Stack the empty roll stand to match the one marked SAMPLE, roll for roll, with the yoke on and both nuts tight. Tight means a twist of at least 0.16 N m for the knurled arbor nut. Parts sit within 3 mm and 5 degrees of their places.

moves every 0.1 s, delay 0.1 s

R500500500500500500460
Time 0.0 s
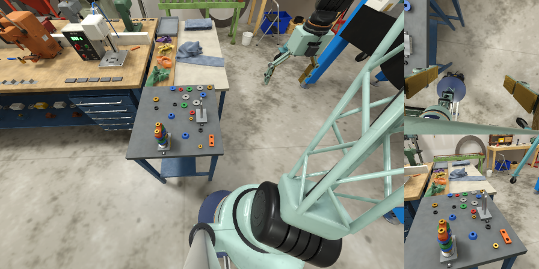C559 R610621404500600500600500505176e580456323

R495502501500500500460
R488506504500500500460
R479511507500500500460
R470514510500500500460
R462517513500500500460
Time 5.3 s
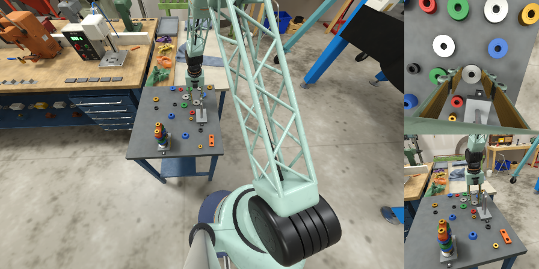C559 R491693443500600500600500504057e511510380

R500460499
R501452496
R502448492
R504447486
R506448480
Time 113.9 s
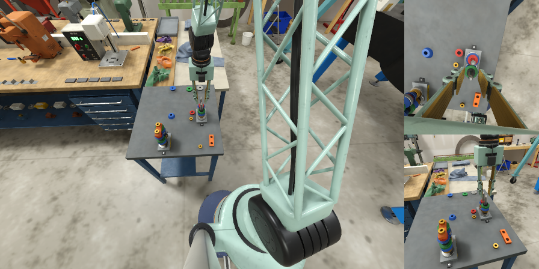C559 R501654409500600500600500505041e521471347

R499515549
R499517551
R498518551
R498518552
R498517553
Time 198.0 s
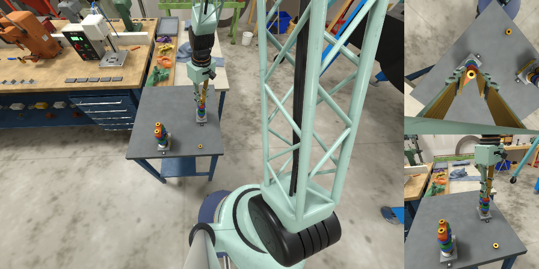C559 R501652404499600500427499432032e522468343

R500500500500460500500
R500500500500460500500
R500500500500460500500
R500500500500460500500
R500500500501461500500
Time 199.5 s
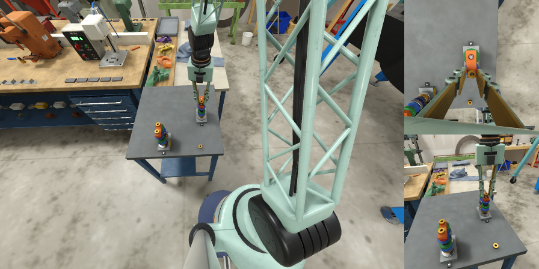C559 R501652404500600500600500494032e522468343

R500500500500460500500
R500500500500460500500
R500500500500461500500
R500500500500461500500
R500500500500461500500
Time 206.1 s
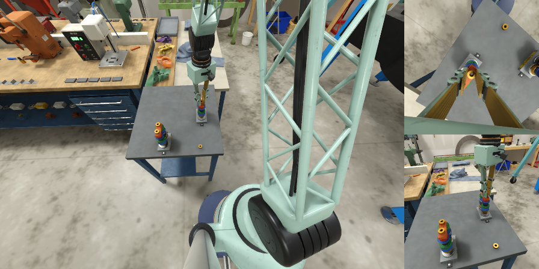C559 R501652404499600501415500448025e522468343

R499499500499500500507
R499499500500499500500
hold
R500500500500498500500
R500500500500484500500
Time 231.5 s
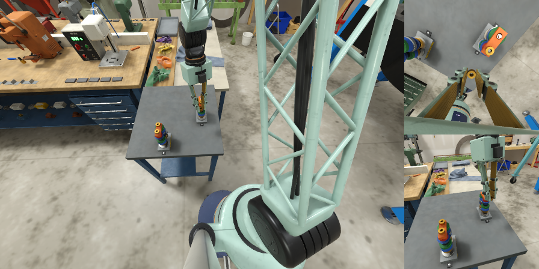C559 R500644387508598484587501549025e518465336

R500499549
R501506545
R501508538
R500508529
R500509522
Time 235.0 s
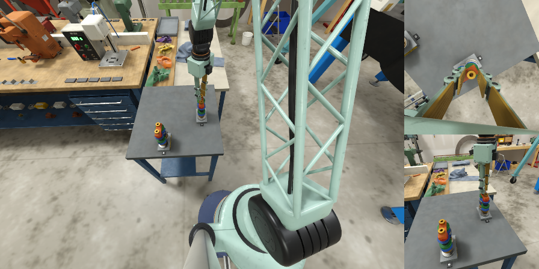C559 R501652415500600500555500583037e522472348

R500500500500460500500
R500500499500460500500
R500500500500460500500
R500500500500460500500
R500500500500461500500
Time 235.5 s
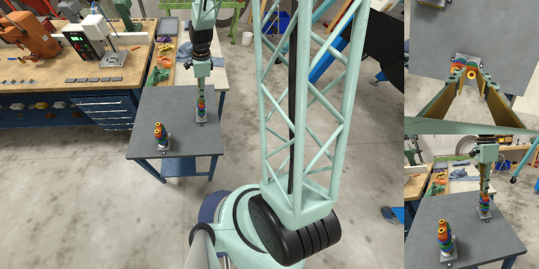C559 R501652415500600500480500598032e522472348

R500500500500461500500
R500500500500460500500
R500500500500460500500
R500500500500460500500
R500500500500461500500
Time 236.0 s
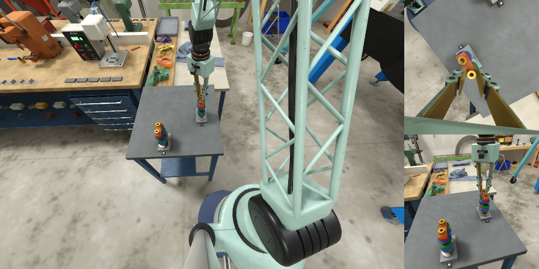C559 R501652415500600500417500555032e522472348

R500500500500461500500
R500500500500460500500
R500500500500468500500
R500500500500485500500
hold
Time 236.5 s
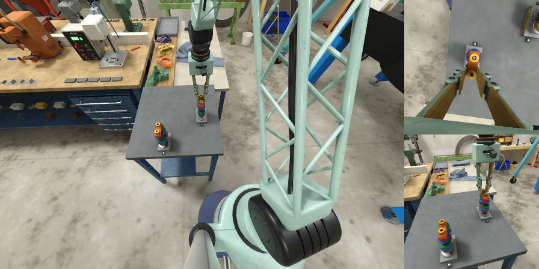C559 R501652415500600500400500491032e522472348

R500500500500500501500
hold
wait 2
R500500500500500500468
hold
hold
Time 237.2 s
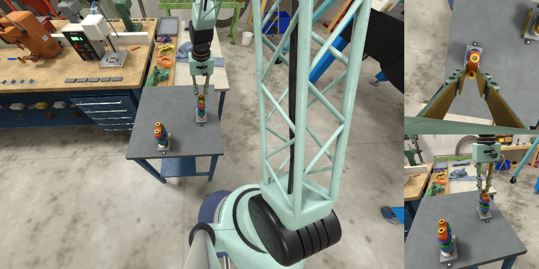C559 R501652415499600500400499490032e522472348

hold
hold
hold
R500500500500508500500
R500500500500524500500
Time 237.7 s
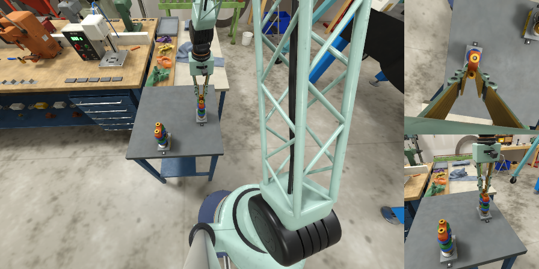C559 R501652415499600500400499490024e522472348

R500500500500536499500
R500500500500539500500
R500500500500540500500
R500500500499540500500
R500500500500539500500
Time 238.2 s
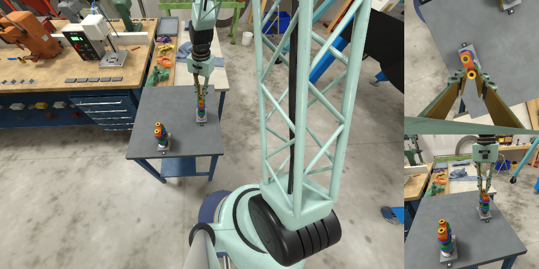C559 R501652415500600500414500552024e522472348

R500500500500540500500
R500500500500540500500
R500500500500539500500
R500499500500539500500
R500499500500540500500
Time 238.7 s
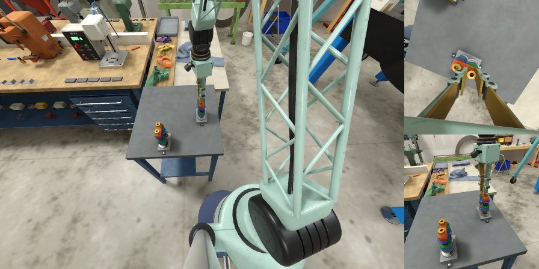C559 R501652415500600500482500598024e522472348

R500499500500540501500
R500499500500539500500
R500499500500539500500
R500499500500540500500
R500499500500540501500
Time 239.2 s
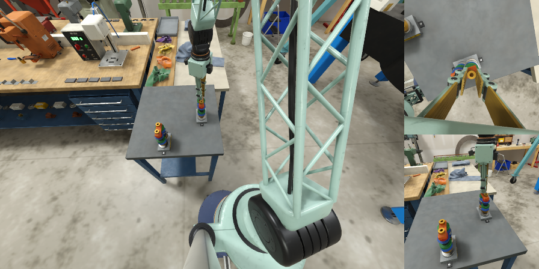C559 R501652415501600500550500587024e522472348

R500499500500539500500
R500499500500539500500
R500499500500540500500
R500499500500540500500
R500499500500539500500
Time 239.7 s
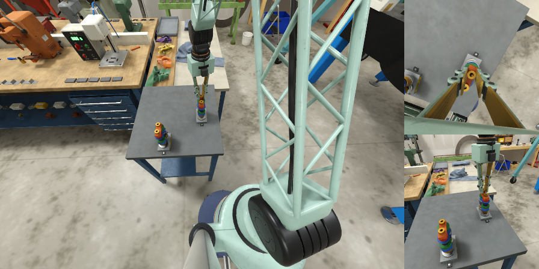C559 R500652415500600500596500527024e522472348

R500499500500539501500
R500499500500540500500
R500499500500540500500
R500499500500539500500
R500499500500539500500
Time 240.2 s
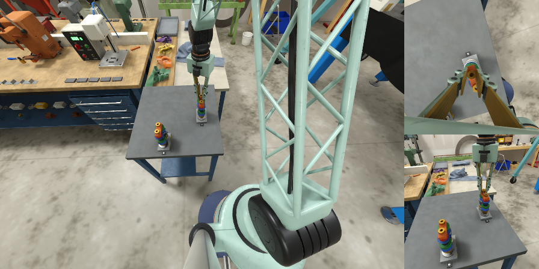C559 R500652415500600500588500452024e522472348

R500499500500540500500
R500499500500540500500
R500499500500540500500
R500499500500540500500
R500499500500539500500
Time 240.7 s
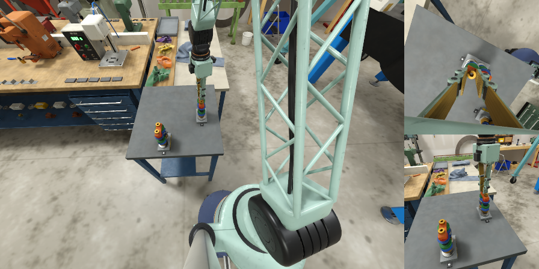C559 R500652415500600500529500404024e522473349

R500499500500539500500
R500499500500539500500
R500499500500540500500
R500498500500540500500
R500498500500539500500
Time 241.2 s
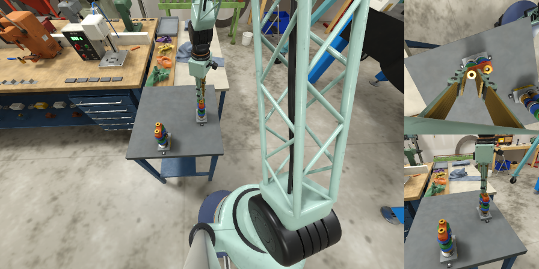C559 R501652415500600500447500415024e522473349

R500498500500539500500
R500498500500529500500
R500498500500512500500
hold
hold
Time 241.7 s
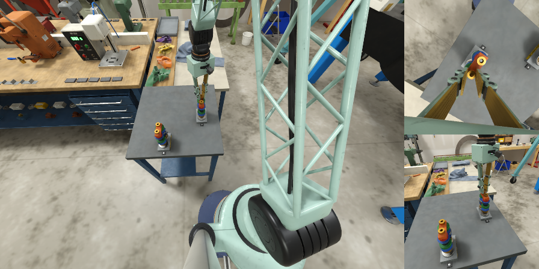C559 R501652415500600500413500450024e522473349

R500498500500500500514
R500498500500500500508
hold
hold
R500500500500496500500
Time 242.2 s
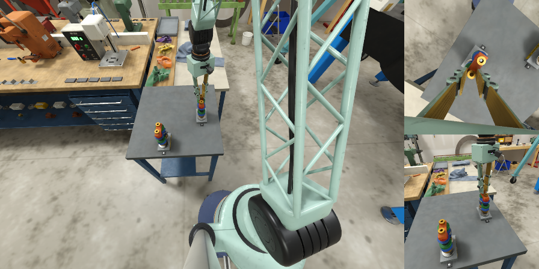C559 R501652416500600500413500450032e522472348

R500501500500481500500
R500501499500467500500
R500500499500461500500
R500500500500460500500
R501500500500460500500
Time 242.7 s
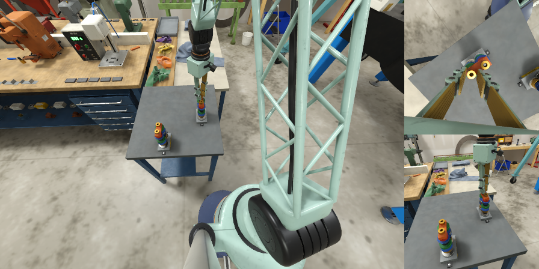C559 R500652415500600500442500419032e522472348

R500500500500461500500
R500500500500461500500
R500500500500460500500
R500500500500460500500
R500500500500461500500
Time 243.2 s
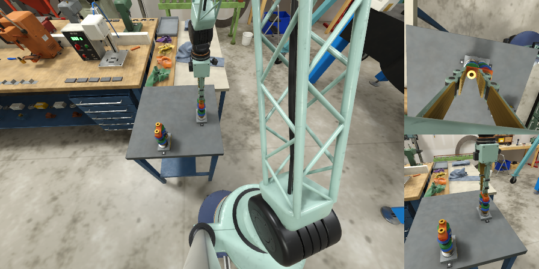C559 R500652415500600500524500403032e522472348

R500500500500461500500
R500500500500461500500
R500500500500460500500
R500500500500460500500
R500500500500461500500
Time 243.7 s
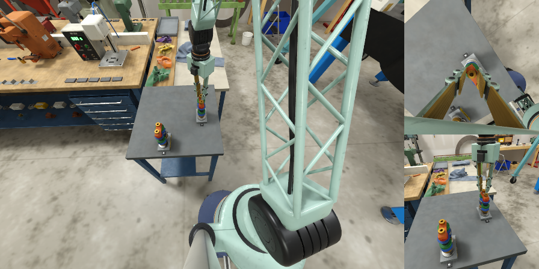C559 R500652415500600500585500447032e522472348

R500500500500461500500
R500500500500460500500
R500500500500461500500
R500500500500461500500
R500500501500460500500
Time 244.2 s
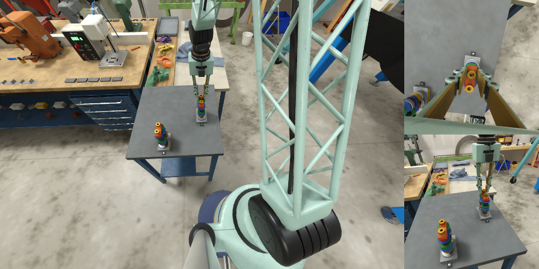C559 R500652415500600500599500514032e522472348

R500500501500460500500
R500500500500461500500
R500500499500461500500
R500500500500461500500
R500500500500461500500
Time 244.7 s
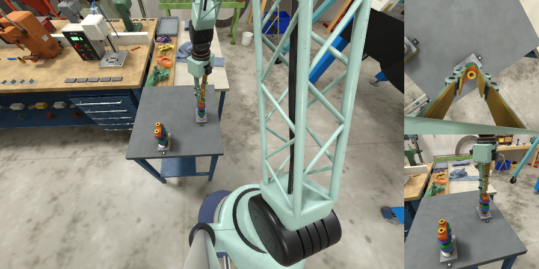C559 R500652415500600500555500584032e522472348

R500500500500461500500
R500500500500460500500
R500500500500460500500
R500500500500461500500
R500500500501461500500
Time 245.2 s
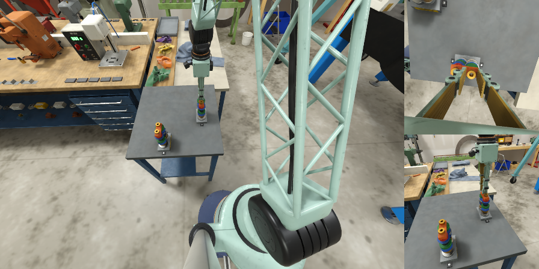C559 R500652415500600500488500599032e522472348

R500500500501461500500
R500500499500460500500
R500500500500460500500
R500500500500461500500
R500500500500464500500
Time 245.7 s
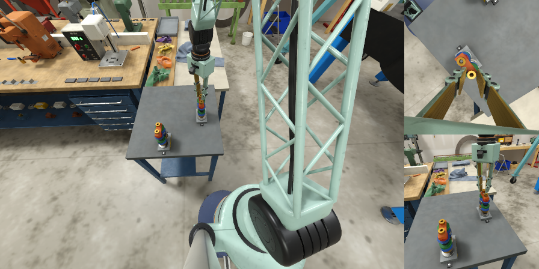C559 R500652415500600500422500563032e522472348

R500500500500478500500
R500500500500493500500
hold
R500500500500501500468
hold
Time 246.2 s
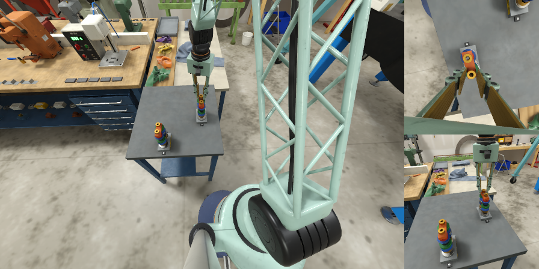C559 R500652415500600500405500532032e522472348

R500500500500500500500
hold
R500500500500503500500
R500500500500517500500
R500500500500532500500
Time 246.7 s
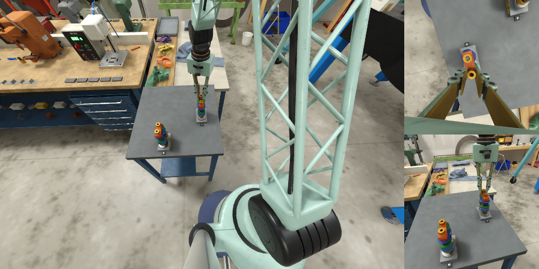C559 R501652415500600500406500534025e522472348

R500500501500539500500
R500500501500540500500
R500500500500539500500
R500500500500539500500
R500500500500540500500
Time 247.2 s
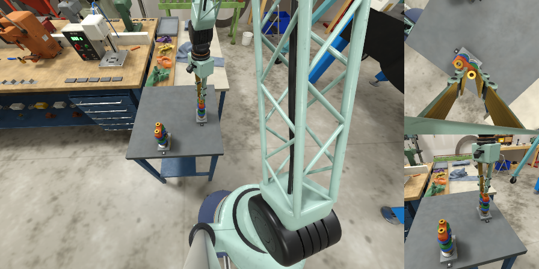C559 R501652415500600500450500587025e522472348

R501500500500540500500
R501500500500539500500
R500500500500539500500
R500500500500540500500
R500500500500540500500
